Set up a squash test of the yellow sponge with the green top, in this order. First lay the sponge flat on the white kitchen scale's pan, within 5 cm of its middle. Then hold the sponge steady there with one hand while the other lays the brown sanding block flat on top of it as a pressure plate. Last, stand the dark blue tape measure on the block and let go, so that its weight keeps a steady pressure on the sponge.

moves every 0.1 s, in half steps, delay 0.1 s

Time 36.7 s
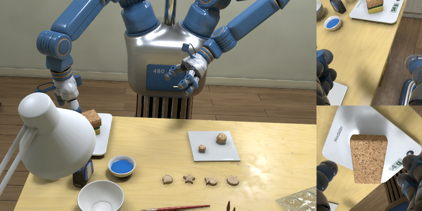C534 R440654475511599504452502588083t500446616i515552617m485552617e466573538 L526645512429557459459513590095t500560616i515444618m484441618e620569564

L572484513
L575486516
L577486517
L575484516
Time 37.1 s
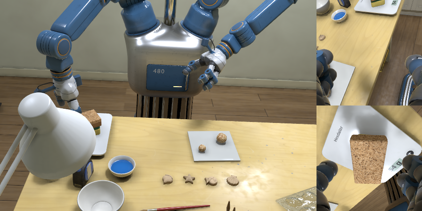C534 R440654475511599504452502588083t500446616i515552617m485552617e466573538 L542641516429557459459513590095t500560616i515444618m484441618e632569580

L557488510
L536492505
L517496500
hold
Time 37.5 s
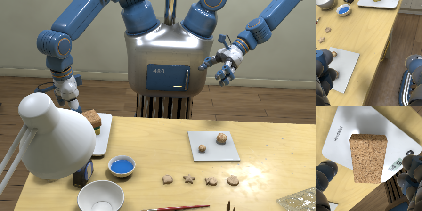C534 R440654475511599504452502588083t500446616i515552617m485552617e467573538 L555638518428557460459513590095t500560616i515444618m484441618e638571593

hold
hold
R503498492496496505500t500505500i500494500m500494500
R507498483491490508500t500511500i500488500m500488500
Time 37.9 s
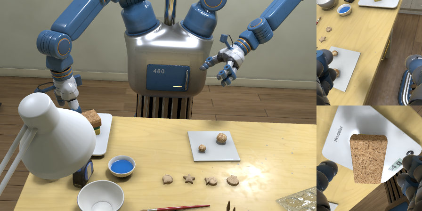C534 R440654475511599504452502587083t500446616i515552617m485552617e467573538 L555638518428557460459513590095t500560616i515444618m484441618e639572594

R514496478489484512500t500512500i500488500m500488500
R516494472487480515500t500501500i500498500m500499500
R517494467484478518500t500505500i500495500m500496500
R516496465483478517500m500497500
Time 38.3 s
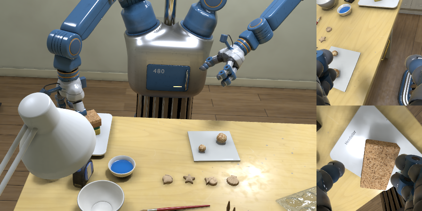C534 R443653469501600495440504580065t500455616i515543617m485543617e471572539 L555638518428557460459513590095t500560616i515444618m484441618e638572594

R519498464483478517500t500505499i500497500
R521498465483478517500t500502500m500498500
R519498467484478518500t500503500i500497500m500498500
R518498469484478518500t500507499i500494499m500494499
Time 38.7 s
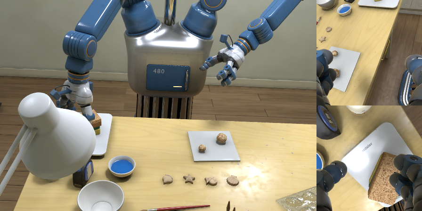C534 R447652461490598482427505568059t500459616i515540617m485540617e478571539 L555638518428557460459513590095t500560616i515444618m484441618e638572594

R519498467484478515500t500501500i500499500m500499500
R521500465482478514500t500499500
R522506467480478513500
R522510467479476512500
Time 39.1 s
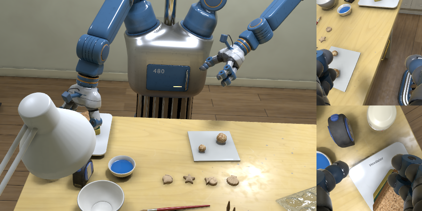C534 R451652453483593467416503554054t500461616i515538617m485538617e483570539 L555638518428557460459513590095t500560616i515444618m484441618e638572594

R521516468478476509500
R518522469478478509500
R515528469478478509500
R517530470478478509500
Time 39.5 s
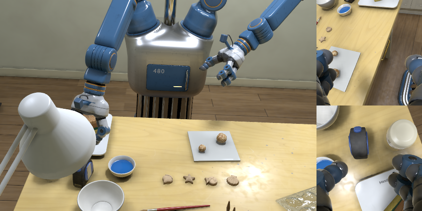C534 R456656446483585450408504538056t500460616i515539617m485539617e485571539 L555638518428557460459513590095t500560616i515444618m484441618e638572594

R514524478482484507500
R510514487489490504500
R505506494
hold
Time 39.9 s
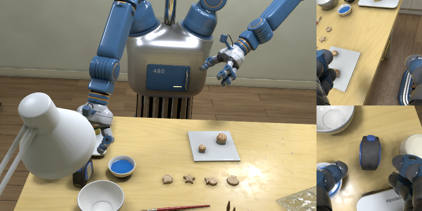C534 R459661441485579440404503527056t500460616i515539617m485539617e483574538 L555638518428557460459513590095t500560616i515444618m484441618e638572594

hold
hold
R500504497
R499512492500498500500
R496520485
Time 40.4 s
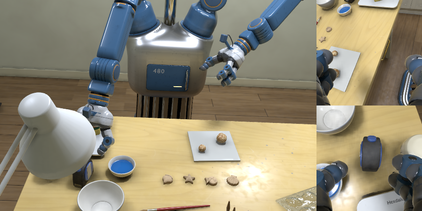C534 R459662440485578440404503527056t500460616i515539617m485539617e482575537 L555638518428557460459513590095t500560616i515444618m484441618e638572594

R496526482
R494528481
R494526481
R493526482
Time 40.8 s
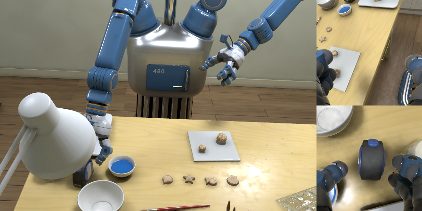C534 R458668436486579440404503526056t500460616i515539617m485539617e481583535 L555638518428557460459513590095t500560616i515444618m484441618e638572594

R493524485
R497518488
R498512489
hold
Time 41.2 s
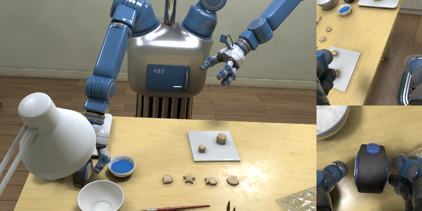C534 R457672433486579440404503526056t500460616i515539617m485539617e479592534 L555638518428557460459513590095t500560616i515444618m484441618e638572594

hold
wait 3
R500498500
R498498499
hold
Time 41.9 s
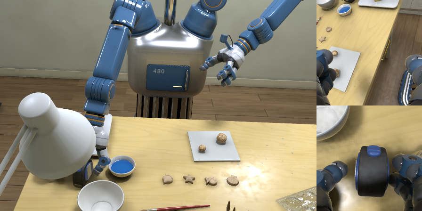C534 R457673432486579440404503526056t500460616i515539617m485539617e479593533 L555638518428557460459513590095t500560616i515444618m484441618e638572594

hold
hold
Rt500506500i500495500m500494500
Rt500511500i500489500m500489500
Rt500512500i500488500m500488500
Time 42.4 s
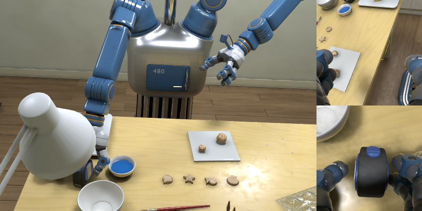C534 R457673432486579440404503526052t500462616i515537617m485537617e479594533 L555638518428557460459513590095t500560616i515444618m484441618e639572594

Rt500512500i500488500m500488500
Rt500507500i500493500m500493500
Rt500503499i500497499m500497499
Rt500506496i500496497m500495497
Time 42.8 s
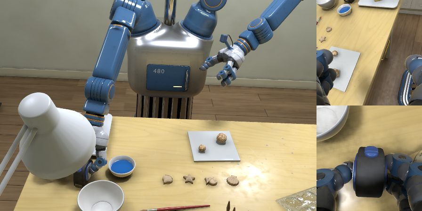C534 R456673432486579440404503526030t500474616i515526618m485526618e479594533 L555638518428557460459513590095t500560616i515444618m484441618e639572594

Rt500510494i500492496m500492496
Ri500492496m500492496
Rt500511495i500491496m500491496
Rt500510496
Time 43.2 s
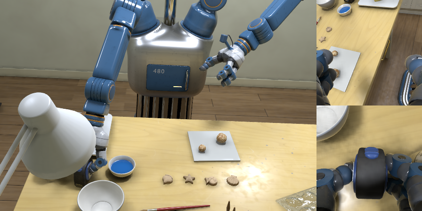C534 R457673432486579440404503526027t500476614i515525616m485525616e479594533 L555638518428557460459513590095t500560616i515444618m484441618e638572594

Ri500491497
hold
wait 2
R502496501
hold
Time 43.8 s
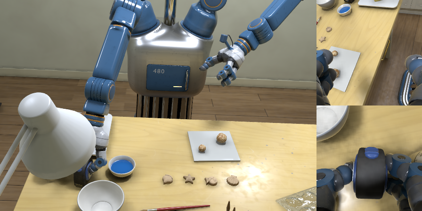C534 R456673432486579440404503526027t500476614i515525617m485525616e479594533 L555638518428557460459513590095t500560616i515444618m484441618e638572594

R500496503
hold
hold
R500484503
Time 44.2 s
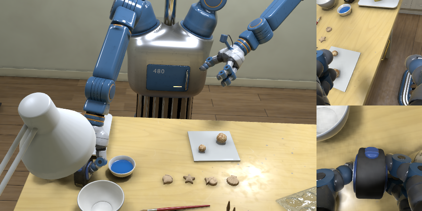C534 R457673432486578440404503526027t500476614i515525617m485525616e479593533 L555638518428557460459513590095t500560616i515444618m484441618e638572594

R502468504
R504450505i501490496m501490497
R503440510500502500500
R500438513500506500500
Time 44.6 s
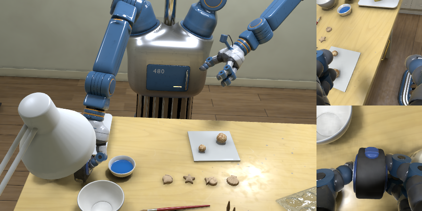C534 R457667433486578440404503526027t500476614i515525617m485525617e480588534 L555638518428557460459513590095t500560616i515444618m484441618e638572594

R501444516500510500500
R500446527500516500500
R497446538500522500500
R492450548500524500500
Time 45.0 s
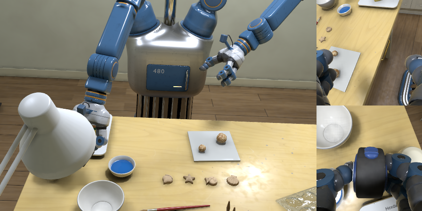C534 R457655437481578441406503534027t500475615i515525617m485525617e485577537 L555638518428557460459513590095t500560616i515444618m484441618e639572594

R488460556500526500500
R487474558500526500500
R489486559502526501500
R488496563502528501500
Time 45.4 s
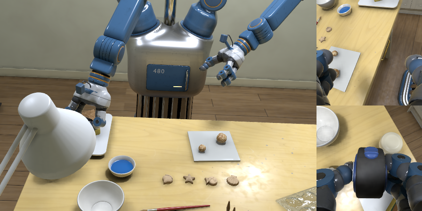C534 R455646448471578445414504551027t500475615i515525617m485525617e494566543 L555638518428557460459513590095t500560616i515444618m484441618e639572594

R486500567500528500500
R485502568500528500500m500490495
R485504568502530501500
R486504567502530501500
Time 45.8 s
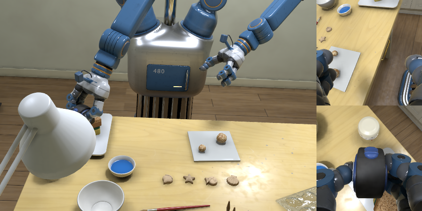C534 R451646462461578452426504567027t500475615i515525617m485524617e504563548 L555638518428557460459513590095t500560616i515444618m484441618e639572594

R486502562500528500500
R490506554499526502500
R495512544502524501500
R500520527502518501500
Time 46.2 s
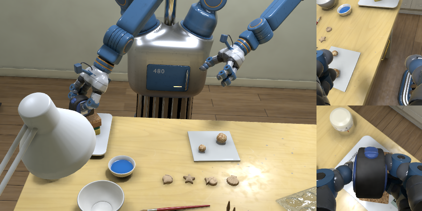C534 R448647476451578461442504581026t500475615i515525617m485524617e514564552 L555638518428557460459513590095t500560616i515444618m484441618e638572594

R499522514
R498514509500504500500
R499504504
hold
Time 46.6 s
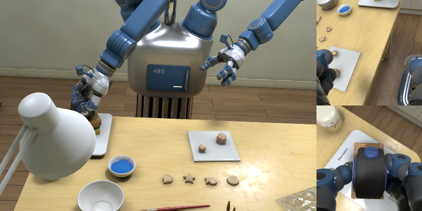C534 R448651480448578466449503586026t500475615i515525617m485524617e517568552 L555638518428557460459513590095t500560616i515444618m484441618e638572594

hold
hold
R500498500
hold
R502498501
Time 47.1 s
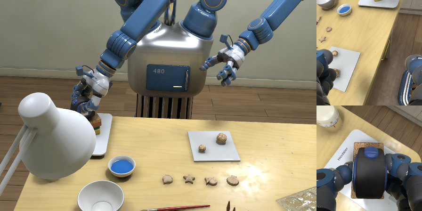C534 R448652480448578466450503586026t500475615i515525617m485524617e517569552 L555638518428557460459513590095t500560616i515444618m484441618e638572594

R503500502
R503502502
R502504501
R500504500
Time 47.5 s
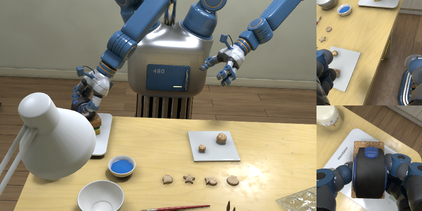C534 R448652480448578466450503586026t500475615i515525617m485524617e518569552 L555638518428557460459513590095t500560616i515444618m484441618e638572594

R500504500
R502504501
R502504501
R500498500
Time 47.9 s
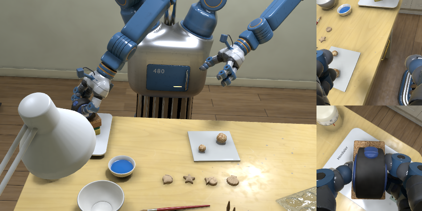C534 R448653480448578466450503586026t500475615i516525617m485524617e518570551 L555638518428557460459513590095t500560616i515444618m484441618e638572594

R499496502
hold
hold
hold
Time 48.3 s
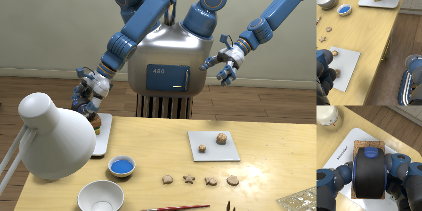C534 R448653480448578466450503586026t500475615i516525617m485524617e518570551 L555638518428557460459513590095t500560616i515444618m484441618e639572594

hold
R500502500t500507497i500494497m500493497
Rt500502499i500498499m500498499
Rt500499500i500501500m500501500
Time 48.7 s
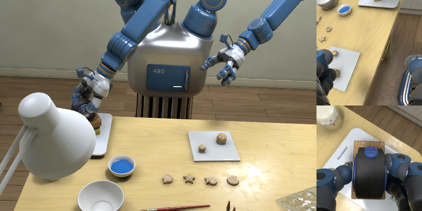C534 R448653480448578466450503586027t500475615i516525617m485525617e518570551 L555638518428557460459513590095t500560616i515444618m484441618e638572594

Rt500499500i500501500m500501500
Rt500498500i500502500m500502500
Rt500498500i500503500m500503500
Rt500492500i500508500m500508500
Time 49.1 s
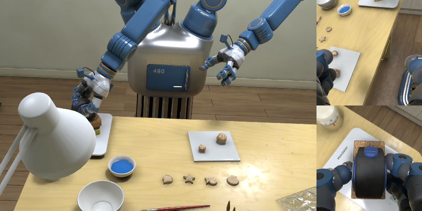C534 R448653480448578466450503586031t500473615i516527617m485526617e518570551 L555638518428557460459513590095t500560616i515444618m484441618e639572594

Rt500486500i500513500m500513500
Rt500482501i500517501m500517501
Rt500483501i500516501m500516501
Rm500512500
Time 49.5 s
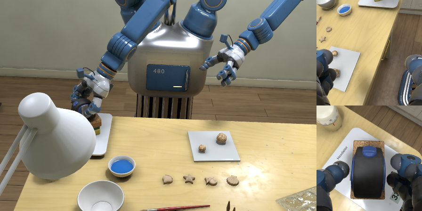C534 R448653480448578466450503586057t500459616i516539617m485539618e518570551 L555638518428557460459513590095t500560616i515444618m484441618e639572594

hold
hold
R508488503t500496500i500505500m500505500
R516474509t500491500i500510500m500509500
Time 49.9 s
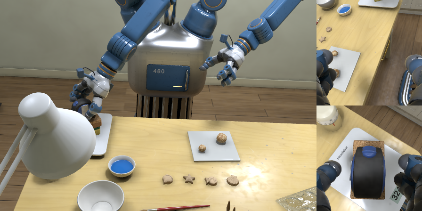C534 R449653480448578466450503586074t500451616i516547618m485548618e518570551 L555638518428557460459513590095t500560616i515444618m484441618e638572594

R523460517t500486500i500514500m500514500
R529452521t500483500i500518499m500514500
R533450522t500484499i500514500m500514500
R532448521
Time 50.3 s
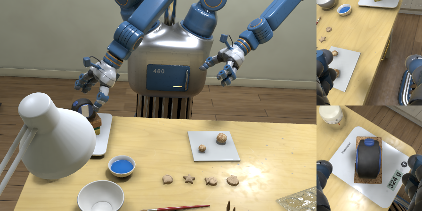C534 R454644483448578466449504586103t500436617i516563618m485561618e522565557 L555638518428557460459513590095t500560616i515444618m484441618e638572594

R532448521i500505499m500507499
R529448521
R529448519
R529448519
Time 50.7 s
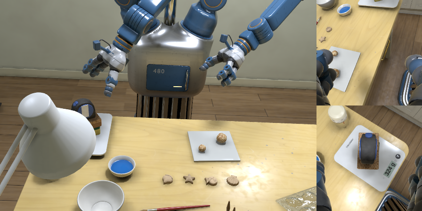C534 R461633488448578466449504586115t500428615i516569617m485570617e528559566 L555638518428557460459513590095t500560616i515444618m484441618e639572594

R531448518
R533448517
R531448518
R529448519
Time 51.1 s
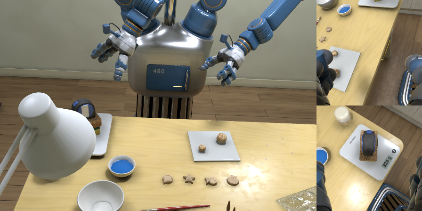C534 R468621491448578466449504586115t500428615i516570617m485570617e532555574 L555638518428557460459513590095t500560616i515444618m484441618e639572594

R522460514
R514474508
R506488502
hold
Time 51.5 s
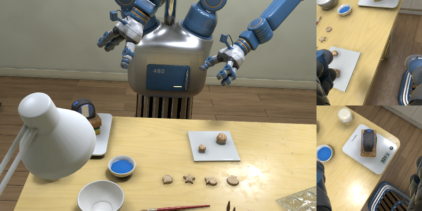C534 R472614494448578466449504586115t500428615i516570617m485570617e534553581 L555638518428557460459513590095t500560616i515444618m484441618e639572594

hold
hold
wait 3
R500502500
hold
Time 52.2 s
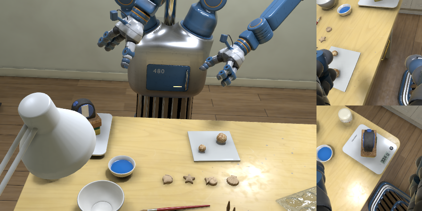C534 R472614494448578466450503586115t500428615i516570617m485570617e534553581 L555638518428557460459513590095t500560616i515444618m484441618e638572594

hold
hold
hold
hold
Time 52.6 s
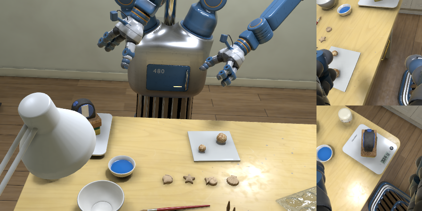C534 R472614494448578466450503586115t500428615i516570617m485570617e534553581 L555638518428557460459513590095t500560616i515444618m484441618e638572594

hold
hold
hold
hold
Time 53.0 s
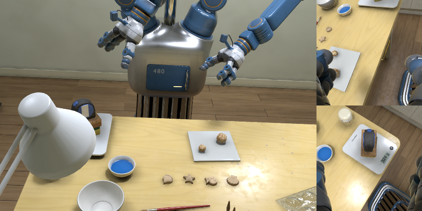C534 R472614494448578466450503586115t500428615i516570617m485570617e534553581 L555638518428557460459513590095t500560616i515444618m484441618e638572594

done
